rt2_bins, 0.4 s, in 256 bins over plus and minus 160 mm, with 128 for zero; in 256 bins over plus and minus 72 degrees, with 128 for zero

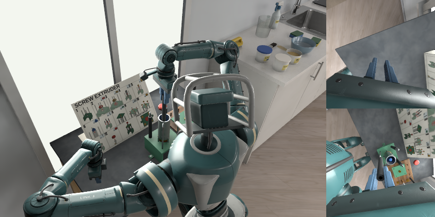R 303 -54 396, 0 0 -100, 99 -15 0, 17. L 352 271 84, 1 -1 -100, 84 -54 1, 22. Base. Camera -301 483 1090, 55 -49 -68, -65 -76 2

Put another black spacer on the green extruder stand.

0 126 132 123 128 128 129 254 128 128 128 128 128 128 204 128 128 128
